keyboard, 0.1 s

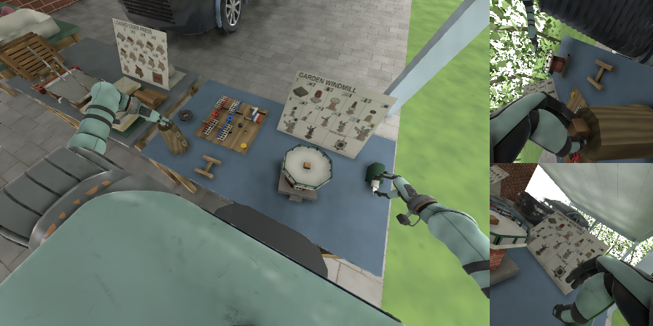R 465 564 203, -20 91 35, 10 -34 94, 36, tips 12 15 104, 18 63 105, 3 64 105. L -366 548 495, 14 91 38, -94 1 33, 19, tips 13 -23 104, 17 -54 105, 3 -54 105. Base. Head 28 60. Camera 734, -2 88 47, 100 2 0

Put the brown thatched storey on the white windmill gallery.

R> x1 L> r2 x15 index 0 1 0 middle 1 1 0
